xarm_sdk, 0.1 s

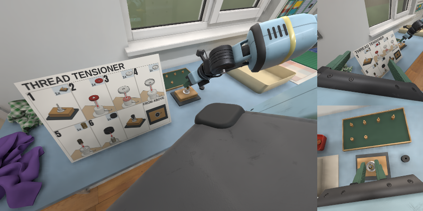R 425 -461 851, 52 -12 -85, -21 -98 1, 26. L 422 147 1109, 58 -76 -28, -79 -47 -38, 110. Base. Head -42 50. Camera 203 -52 1200, 48 -43 -77, -67 -74 0
right.set_servo_cartesian([425.4, -461.0, 851.0, 179.6, -32.2, -11.8])
right.set_gripper_position(199)
left.set_servo_cartesian([421.7, 146.5, 1108.7, -126.0, -61.7, -109.9])
left.set_gripper_position(850)
base.move(0.0, 0.0, 0.0)
head.move(-42.1, 49.9)

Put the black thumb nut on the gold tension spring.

right.set_servo_cartesian([424.9, -461.4, 865.9, 179.7, -32.2, -11.6])
left.set_servo_cartesian([421.6, 146.8, 1108.7, -126.0, -61.7, -109.9])
head.move(-41.9, 49.9)
